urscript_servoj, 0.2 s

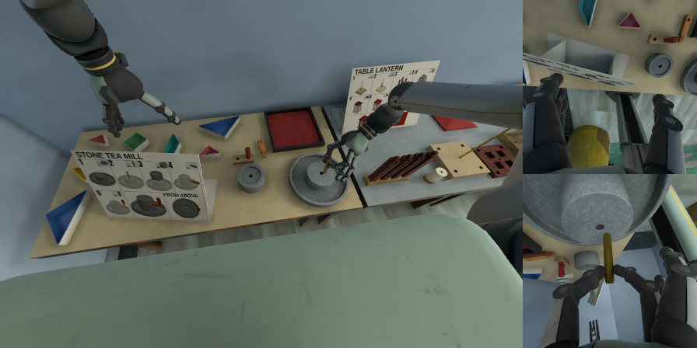R joints 93 62 -124 85 -54 50 -74, 447 -318 959, -25 68 -69, -97 -22 13, 8, tips 0 -15 144, 23 78 145, 0 11 146, -23 78 145. L joints 133 40 -124 108 -77 29 -118, 506 240 1191, 0 0 -100, 0 -100 0, 126, tips 0 76 145, 23 -74 147, 0 -74 147, -23 -74 147. Torso joints 839. Base. Camera 120 -10 1547, 47 -7 -88, -14 -99 0
servoj([1.6170, 1.0798, -2.1680, 1.4789, -0.9442, 0.8691, -1.2929]) # right
rq_move(238) # right
set_thumb([0.000, -0.015, 0.144]) # right
set_index([0.023, 0.078, 0.145]) # right
set_middle([0.000, 0.011, 0.146]) # right
set_ring([-0.023, 0.078, 0.145]) # right
servoj([2.3236, 0.6945, -2.1563, 1.8933, -1.3364, 0.5067, -2.0514]) # left
rq_move(0) # left
set_thumb([0.000, 0.076, 0.145]) # left
set_index([0.023, -0.074, 0.147]) # left
set_middle([0.000, -0.074, 0.147]) # left
set_ring([-0.023, -0.074, 0.147]) # left
set_torso([0.839])
set_base([0.000, 0.000, 0.0000])

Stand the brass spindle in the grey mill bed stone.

servoj([1.6204, 1.0730, -2.1898, 1.4804, -0.9133, 0.8769, -1.4165]) # right
rq_move(255) # right
set_thumb([0.000, -0.005, 0.140]) # right
set_index([0.023, 0.077, 0.145]) # right
set_middle([0.000, -0.007, 0.138]) # right
set_ring([-0.023, 0.079, 0.145]) # right
set_base([0.000, 0.000, 0.0001])
